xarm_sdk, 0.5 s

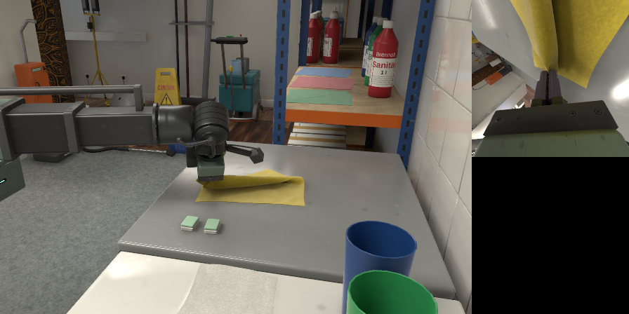R 584 293 894, -23 52 -83, 33 -76 -56, 2. Camera 850 -484 1259, -23 90 -37, 97 25 0
arm.set_servo_cartesian([584.0, 293.3, 894.0, -145.6, 0.2, 23.7])
arm.set_gripper_position(16)

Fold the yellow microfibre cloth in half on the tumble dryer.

arm.set_servo_cartesian([591.2, 264.7, 871.9, -161.0, 0.2, 29.0])
arm.set_gripper_position(161)
